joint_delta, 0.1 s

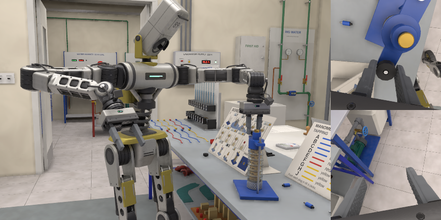R joints 76 90 -87 128 47 -48 -126, 454 -360 257, 72 1 -69, 1 -100 0, 65. L joints 92 37 -94 84 92 -87 -166, 512 191 233, 0 0 -100, -54 -84 0, 29. Torso joints 477. Base. Camera 1182 -833 476, -76 63 -13, 64 77 1

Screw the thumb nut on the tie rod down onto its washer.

L500500500500500500500508 B500500500
